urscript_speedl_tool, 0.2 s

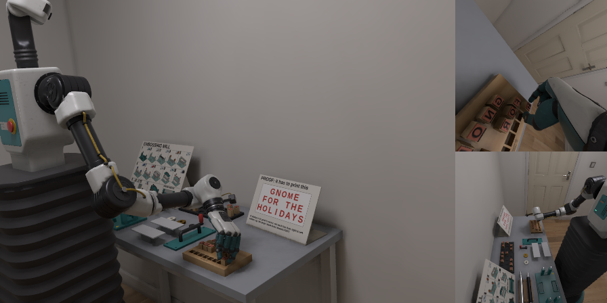R -54 548 1115, -24 94 -24, 71 0 -70, 12, tips 15 27 124, 15 66 125, 7 43 69, -10 41 62, -22 39 56. Base. Camera 595, -2 20 98, 100 8 0

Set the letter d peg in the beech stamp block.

speedl(in_tool([-0.019, -0.003, -0.054, -0.01, 0.00, -0.02]), a=5)
rq_move(222)
set_thumb([0.000, 0.000, 0.000])
set_index([0.000, 0.000, 0.000])
set_middle([-0.004, 0.004, 0.012])
set_ring([0.000, -0.003, 0.015])
set_little([0.000, 0.001, 0.007])
set_base([0.000, 0.000, 0.00])
